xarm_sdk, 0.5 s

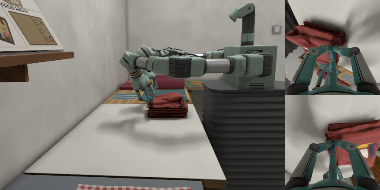R 530 -65 96, -13 9 -99, -81 56 15, 3, tips 0 -7 147, 9 6 147, -8 7 148. L 529 74 97, -40 -28 -87, 71 51 -48, 0, tips 0 9 143, 5 -1 142, -9 -5 144. Base. Camera 501 1302 368, 5 -98 -20, -100 -5 -2
right.set_servo_cartesian([529.7, -64.6, 96.2, 171.1, 0.2, -124.8])
right.set_gripper_position(15)
right.move_thumb(0.0, -6.6, 147.0)
right.move_index(8.5, 6.1, 146.6)
right.move_middle(-8.3, 6.8, 148.4)
left.set_servo_cartesian([528.6, 73.6, 97.0, -151.0, -0.3, 125.3])
left.set_gripper_position(0)
left.move_thumb(0.0, 8.6, 143.3)
left.move_index(5.5, -1.3, 142.4)
left.move_middle(-8.6, -4.7, 143.7)
base.move(0.0, 0.0, 0.0)

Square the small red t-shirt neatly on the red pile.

right.set_servo_cartesian([532.3, -65.5, 95.3, 171.3, 0.1, -124.6])
right.set_gripper_position(0)
right.move_thumb(0.0, -9.6, 144.0)
right.move_index(6.6, 3.1, 142.6)
right.move_middle(-4.3, 2.8, 142.4)
left.set_servo_cartesian([529.0, 74.1, 96.3, -150.9, 0.1, 125.3])
left.move_thumb(0.0, 12.6, 143.3)
left.move_index(8.4, -4.3, 142.4)
left.move_middle(-7.6, -4.7, 141.7)
base.move(0.0, 0.1, 0.0)
